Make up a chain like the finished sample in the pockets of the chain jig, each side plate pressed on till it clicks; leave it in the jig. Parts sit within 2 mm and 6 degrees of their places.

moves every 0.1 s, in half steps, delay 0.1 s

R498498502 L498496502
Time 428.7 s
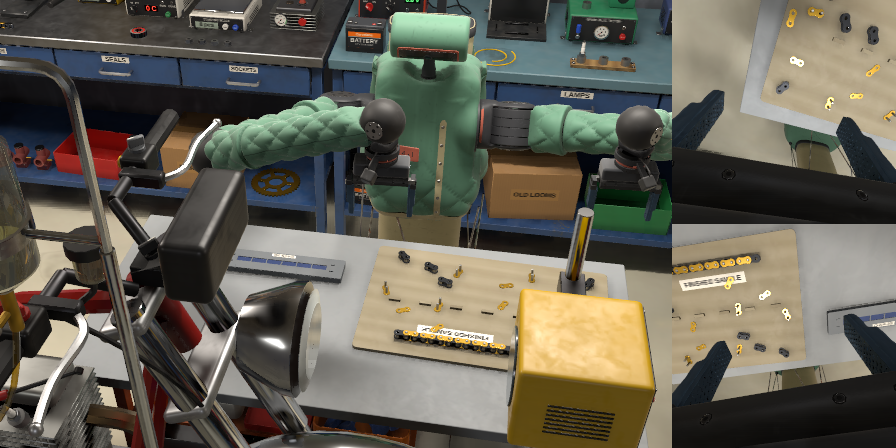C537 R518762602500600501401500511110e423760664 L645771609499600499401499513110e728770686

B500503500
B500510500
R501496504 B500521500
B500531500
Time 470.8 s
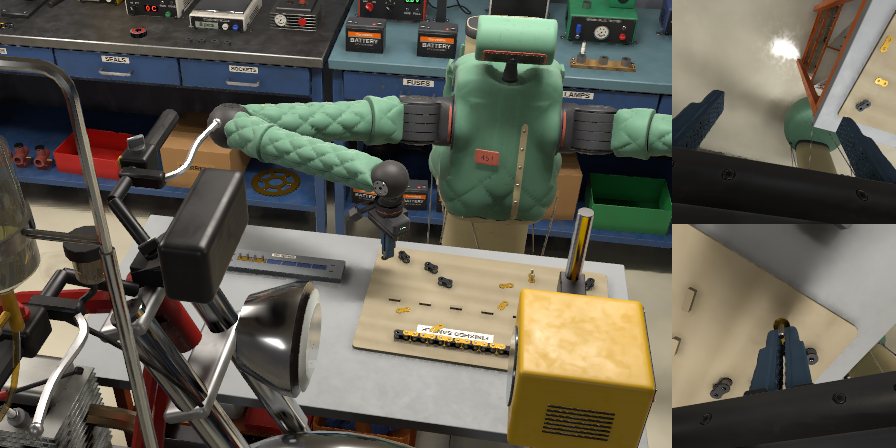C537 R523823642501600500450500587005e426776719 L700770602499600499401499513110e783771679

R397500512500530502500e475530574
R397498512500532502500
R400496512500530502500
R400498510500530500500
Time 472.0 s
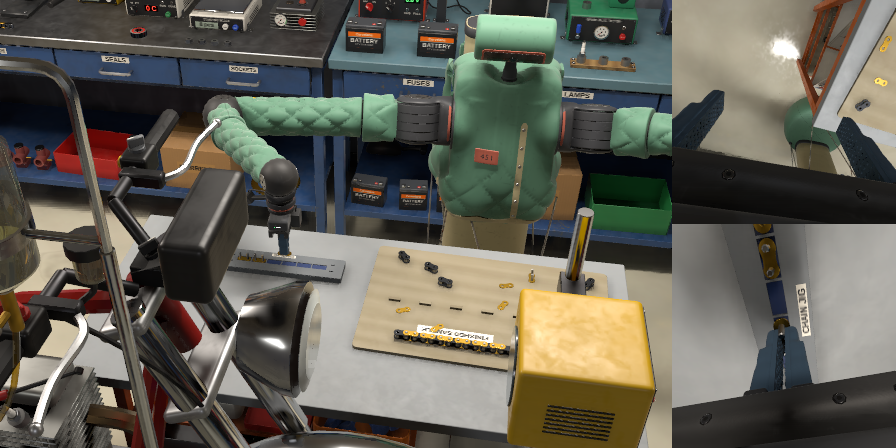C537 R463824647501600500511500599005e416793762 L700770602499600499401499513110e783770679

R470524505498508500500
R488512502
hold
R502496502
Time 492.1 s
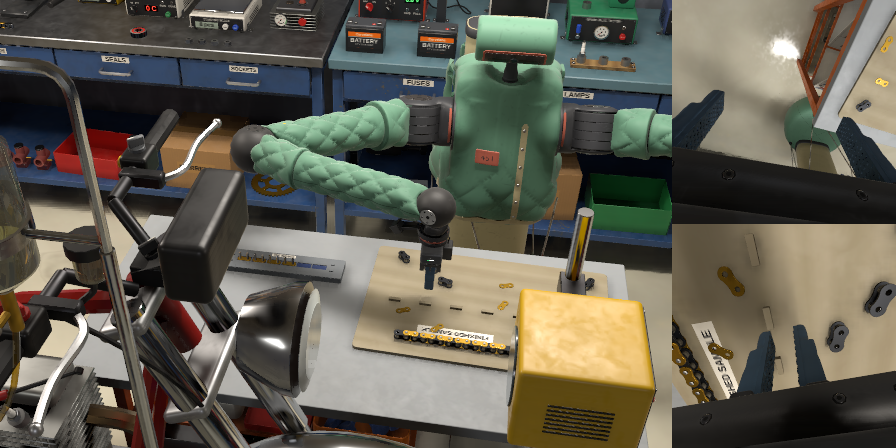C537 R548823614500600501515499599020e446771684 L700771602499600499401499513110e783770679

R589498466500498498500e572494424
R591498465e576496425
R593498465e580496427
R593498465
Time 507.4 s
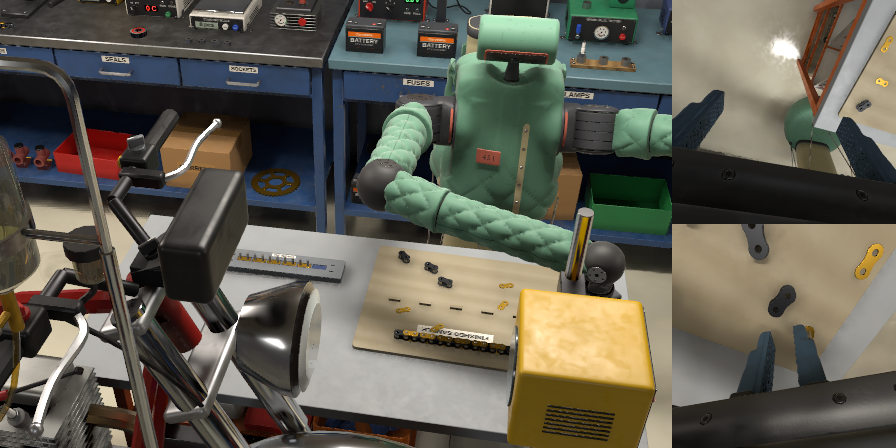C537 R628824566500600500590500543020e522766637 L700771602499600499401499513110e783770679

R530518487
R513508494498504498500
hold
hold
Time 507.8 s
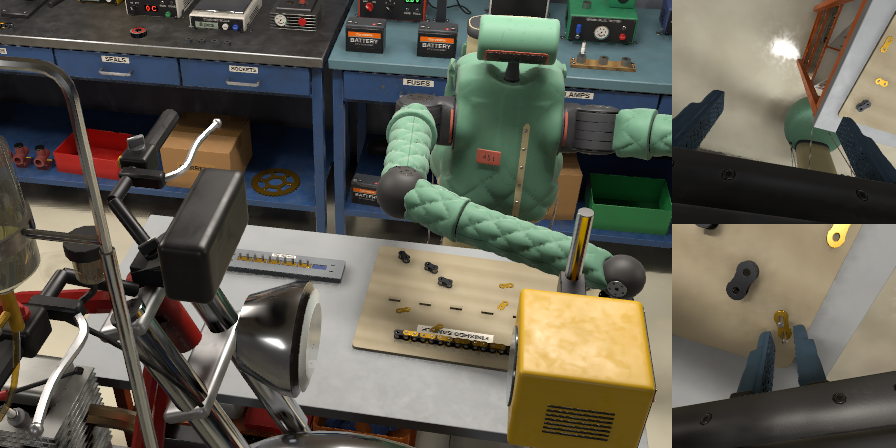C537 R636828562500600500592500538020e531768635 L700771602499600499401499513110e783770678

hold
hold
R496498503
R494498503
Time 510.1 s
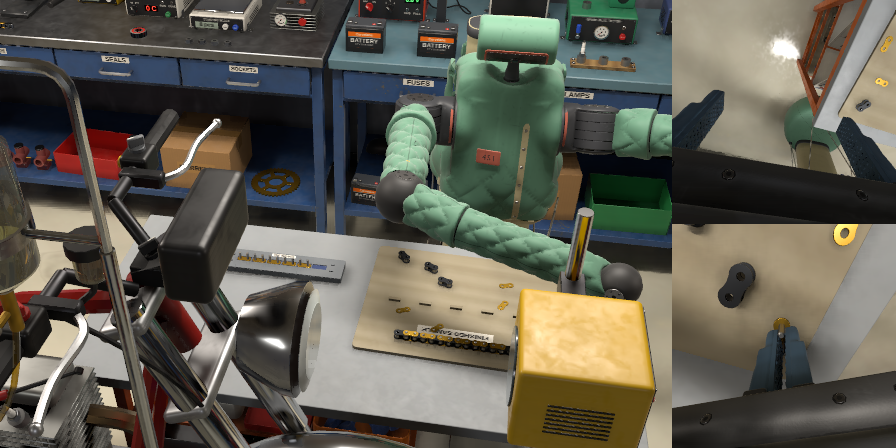C537 R635834562500600500593500537005e530771634 L700771602499600499401499513110e783770679

hold
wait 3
R498476502
R495456505
R475440517500492500500
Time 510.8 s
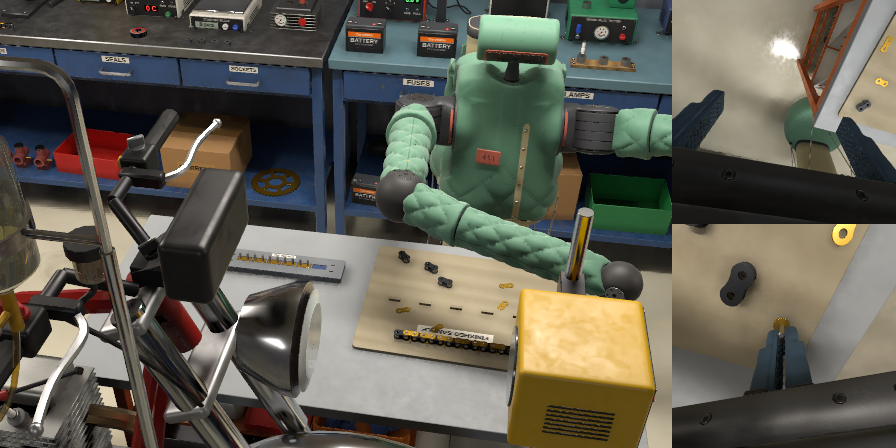C537 R635831562500600500593500537005e530770634 L700771602499600499401499513110e783770679

R448444530500486500500
R426460540500484500500
R415482546500484500500
R411496548502482500500
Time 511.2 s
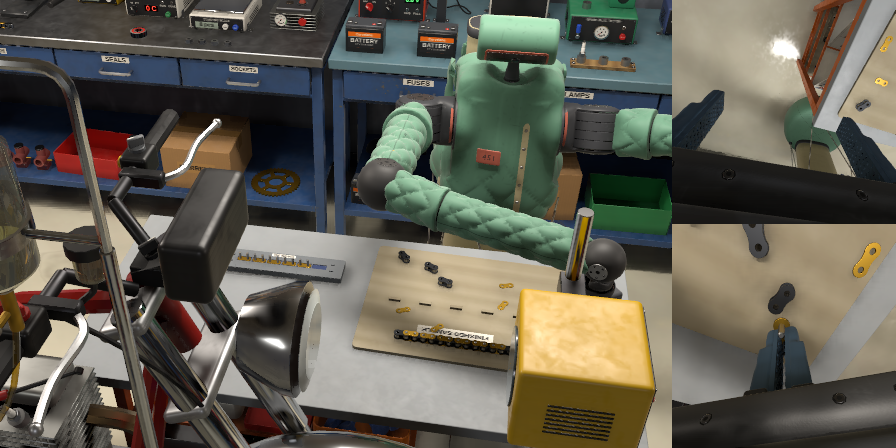C537 R624822568500600499589500545005e520765638 L700770602499600499401499513110e783770678

R411498548502484500500e419506527
R411498548502484500500e420506530
R409496549500484500500e420508532
R413496548502484500500e424512532
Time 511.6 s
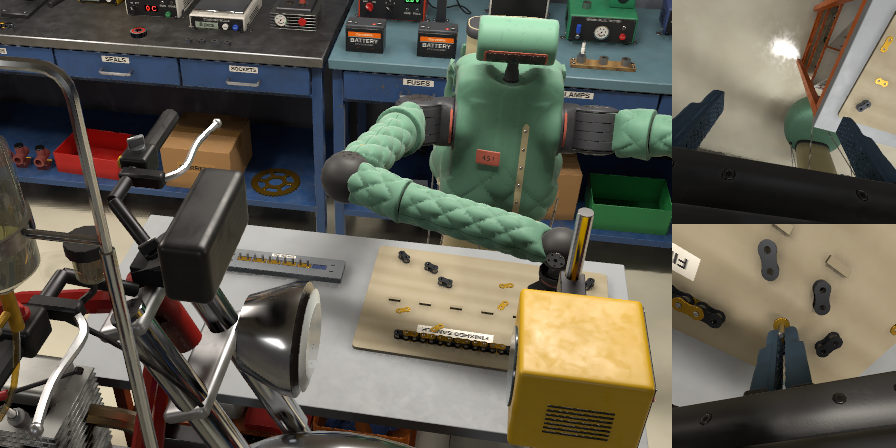C537 R606822578500600499583500556005e500764644 L700771602499600499401499513110e783770679

R413496546502484500500
R415498546500484500500
R413500548500484500500
R413498550502484500500
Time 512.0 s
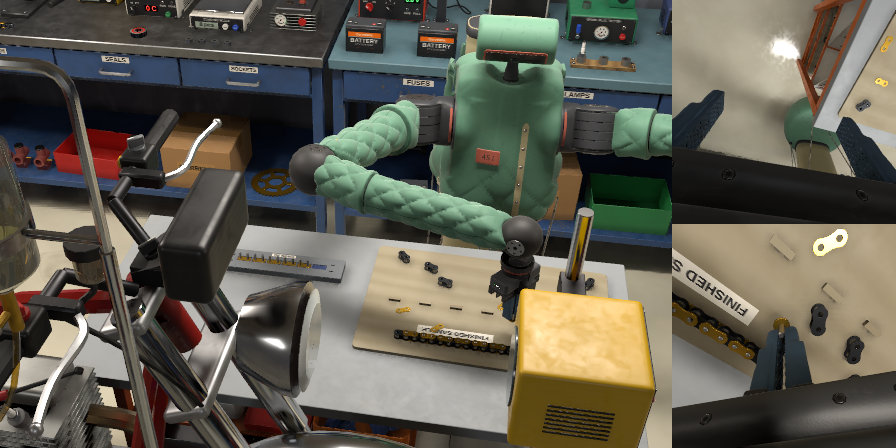C537 R588822587501600499576500565005e482765654 L700771602499600499401499513110e783770679

R411498550502484502500
R409496549500482502500e432510553
R413496546500484500500e436510554
R411496548500484500500e433514559
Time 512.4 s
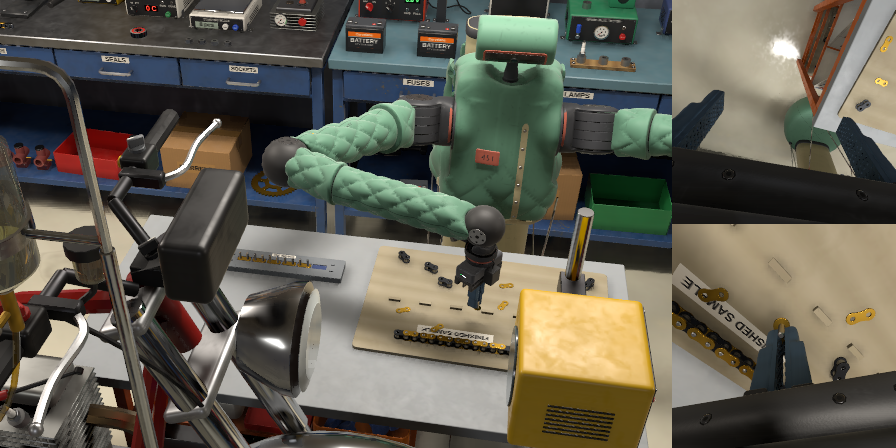C537 R569822597500600500567500574005e465768665 L700771602499600499401499513110e783770679

R413496548502484500500e437518558
R411496548502484500500e438518562
R413498546500484500500
R413498548500484502500
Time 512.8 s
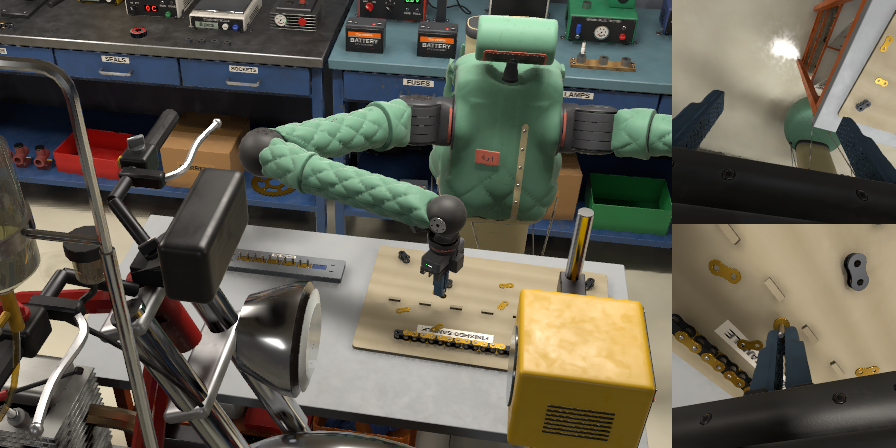C537 R551822607501600500558499581005e450770680 L700770602499600499401499513110e783770679

R409498549500484502500
R411498548500484500500
R409496549500484500500e451518576
R413496548502484500500e456516575
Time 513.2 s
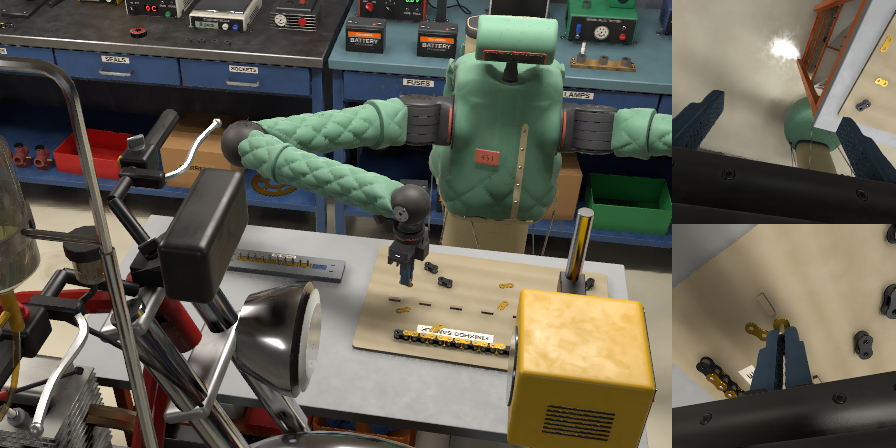C537 R533822616501600500548500588005e437775696 L700771602499600499401499513110e783770679

R413496548502484500500e459520576
R411500548500484500500e459526578
R413500546500484500500e465524575
R413500548500484500500e467524579
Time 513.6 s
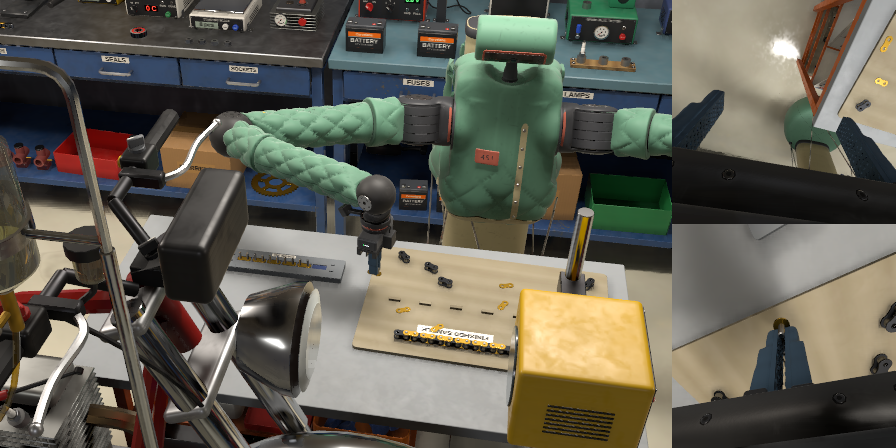C537 R515822626501600500538500593005e427778714 L700770602499600499401499513110e783770679

R413500548500484502500e471526578
R415496548500484502500e475524578
R417500547500484500500e479526577
R427514544500486500500e484526568
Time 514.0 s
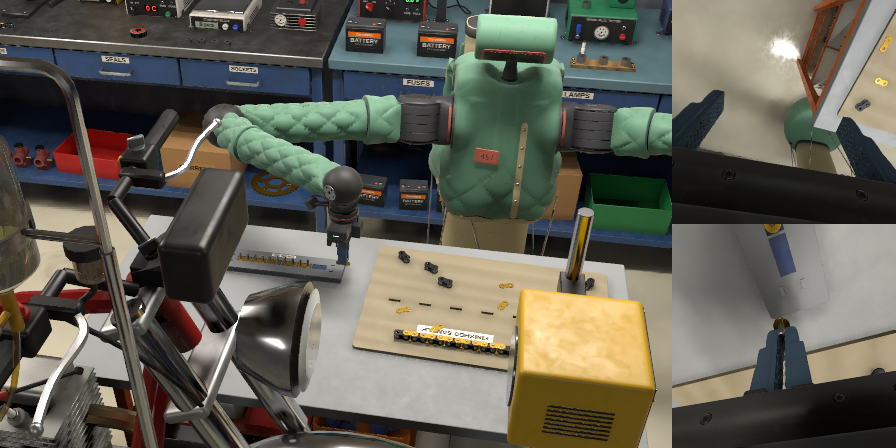C537 R497822635500600500526500596005e421783733 L700770602499600499401499513110e783770679

R439528535500488500500
R459532523500492502500
R476524514500494502500
R489512508
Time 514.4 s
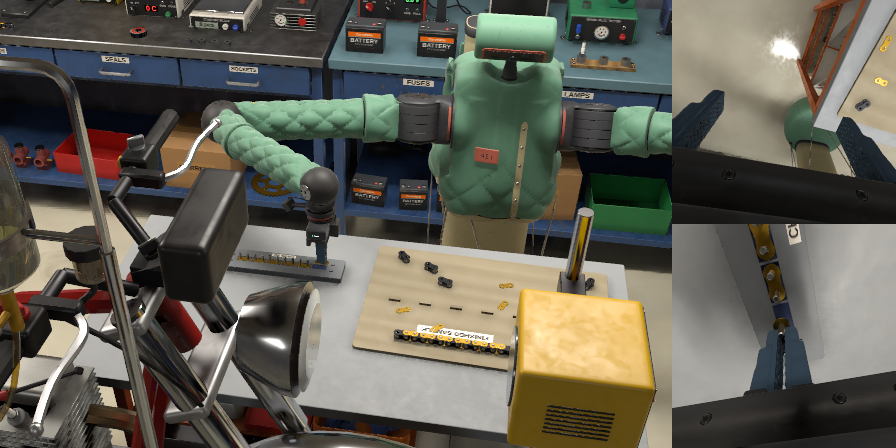C537 R485828642500600500519500598005e417789747 L700770602499600499401499513110e783770679

hold
R500496502500500500500
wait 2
R500500502
R500506502
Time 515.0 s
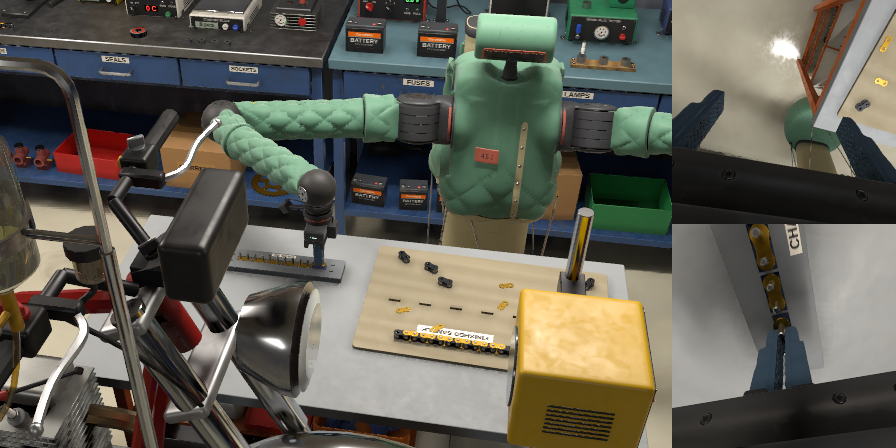C537 R484829642500600500518500598005e417790748 L700770602499600499401499513110e783770679

R500508502
R500506502
R500502502
hold
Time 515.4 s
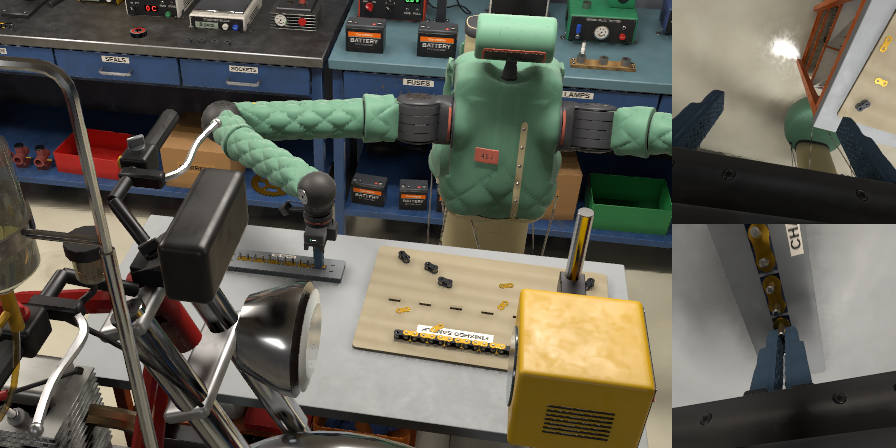C537 R484831642500600500518500598005e417790749 L700770602499600499401499513110e783770679

hold
hold
hold
hold
R502498502
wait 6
R501498504
hold
R500500502
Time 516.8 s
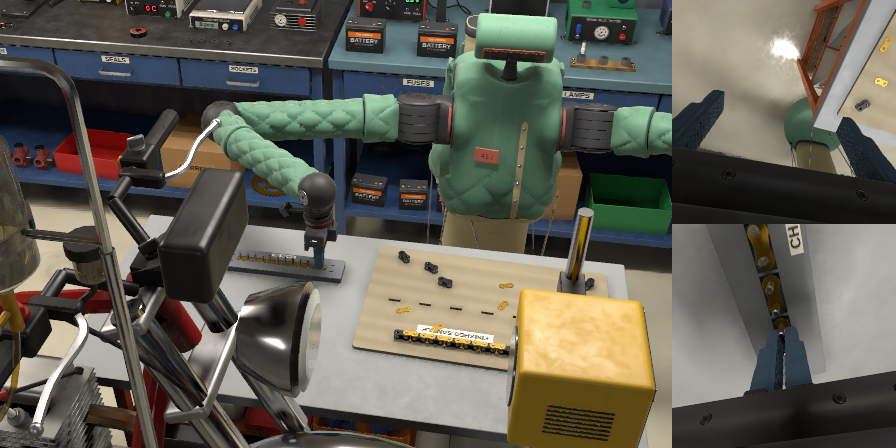C537 R484831642500600500518500598005e417790749 L700770602499600499401499513110e783770679

hold
R500500502
R500500502
R500500502
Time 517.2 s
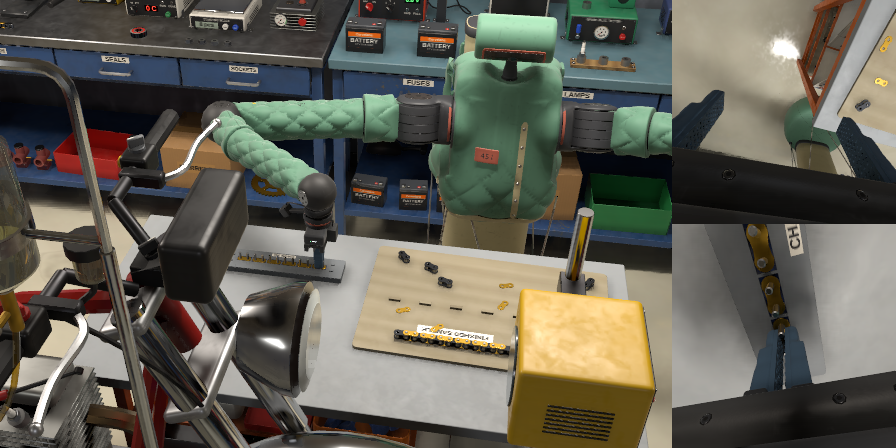C537 R484832642500600500518500598005e417790749 L700770602499600499401499513110e783770679

R500500502
hold
R500502502
hold
R500498502
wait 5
R500498502500500500522
hold
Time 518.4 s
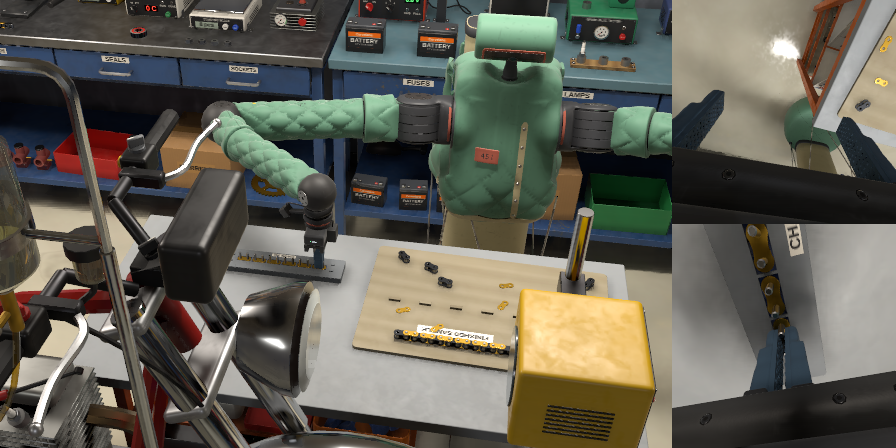C537 R484832642500600500518500598005e417790749 L700770602499600499401499513110e783770679

hold
hold
hold
hold
R502478502
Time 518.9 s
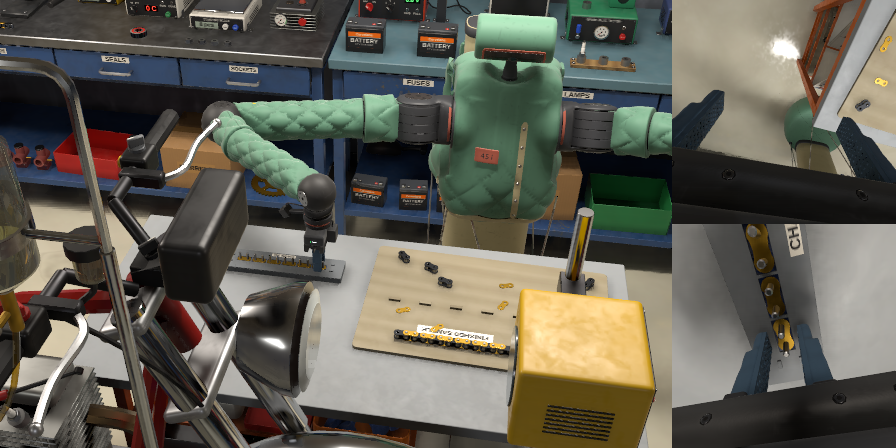C537 R484832642500600500518500598027e417790749 L700770602499600499401499513110e783770679

R507460503500502500504
R528452507500508500500
R553458511500514500500
R563472511500522500497
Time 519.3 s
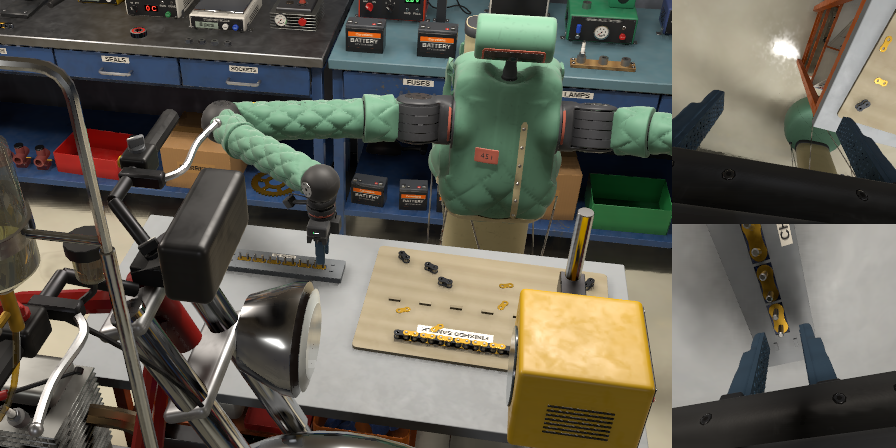C537 R488825643500600500522500598031e417789747 L700770602499600499401499513110e783770679

R563488513500530500500
R561498513500532500500
R561498513500532500500e509484460
R561498511500532498500
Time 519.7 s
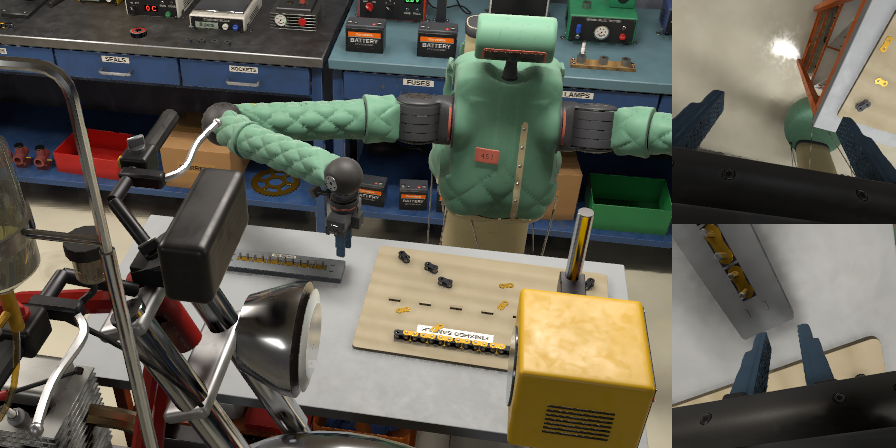C537 R500823645500600500541500591028e418787741 L700770602499600499401499513110e783770679

R561496511500534498500
R559496512500532500500
R559496512500532500500
R561498513500532500500
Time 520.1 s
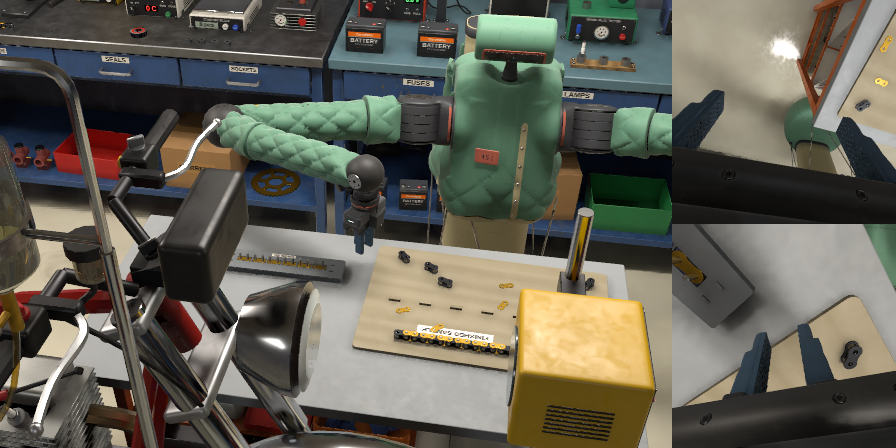C537 R513823647500600500561500579028e420784733 L700770602499600499401499513110e783770679

R561498513500534500500
R561498513500532498500e518480450
R559500512500530498500e519480450
R557514512500524500500e519488448
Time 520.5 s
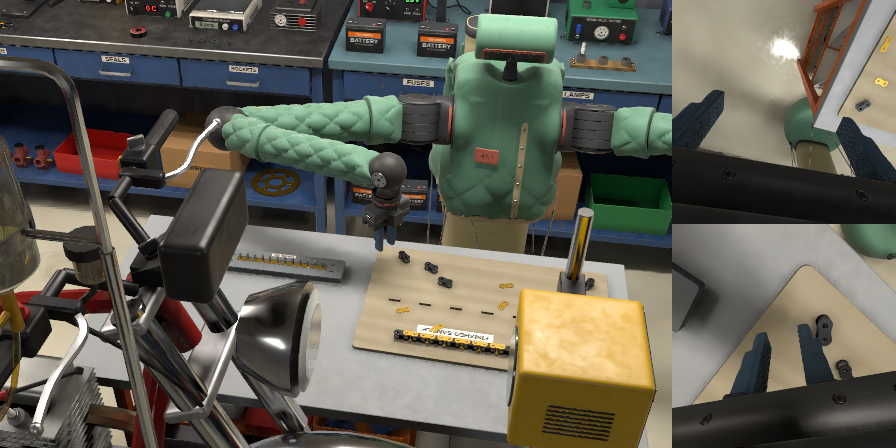C537 R524823649500600500577500564028e423780724 L700770602499600499401499513110e783770679

R551528513500516500500e518498452
R540528509500508498500
R528520507500506498500
R513510504
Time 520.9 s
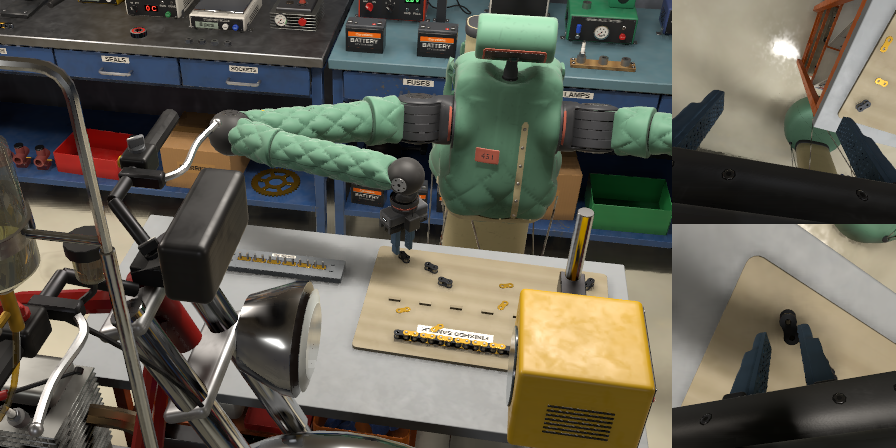C537 R536828651500600500584500554028e426779716 L700771602499600499401499513110e783770679

R503502504500500500500
R498498502
hold
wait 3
R498498502
